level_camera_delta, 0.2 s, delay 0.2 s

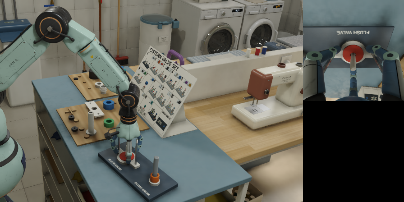R -39 854 1127, 0 100 0, -17 0 99, 71, tips 0 -44 146, 38 21 146, -38 21 146. Base. Camera 902, 3 48 88, 100 -6 0

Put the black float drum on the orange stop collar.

R500480499500500500501t500500500i500501500m500500500
